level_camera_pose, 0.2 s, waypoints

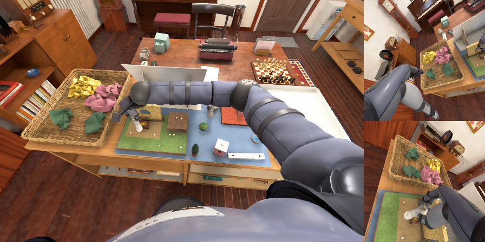R -213 516 370, 2 100 2, -82 0 57, 18, tips 15 29 124, 23 62 125, 6 62 125, -10 42 56, -22 41 51. L -522 243 177, 0 100 0, 20 0 -98, 96, tips 15 12 123, 21 -106 124, 4 -106 125, -13 -107 122, -28 -104 102. Base. Head -11 56. Camera 708, 0 83 56, 100 0 0
R447629342502600502418500557018t500500500i500500500m500500500r500500500l500500500 L369561294500600500520500402096t500500500i500500500m500500500r500500500l500500500 B500500500 E500500

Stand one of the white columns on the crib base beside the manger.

R437630343501600502418500557003t501514496i499494498m500493498l501499501
